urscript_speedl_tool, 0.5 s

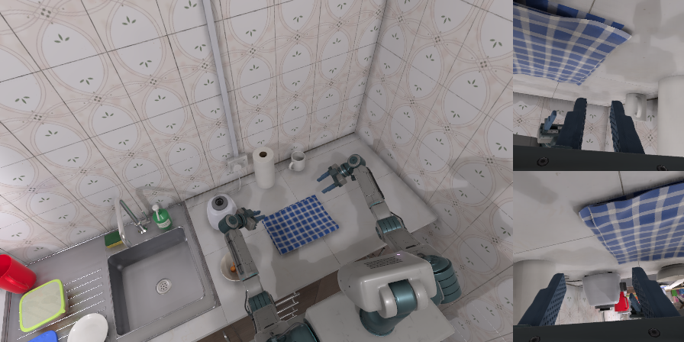R 242 1265 910, -77 62 -17, 19 -3 -98, 68. L -80 1261 746, 64 56 52, -65 4 76, 24. Camera 2236, -6 77 63, 100 8 0

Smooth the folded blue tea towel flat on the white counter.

speedl(in_tool([0.010, -0.008, 0.001, 0.03, -0.02, -0.62]), a=5) # right
rq_move(85) # right
speedl(in_tool([0.006, 0.008, 0.007, -0.03, 0.02, 0.61]), a=5) # left
rq_move(192) # left
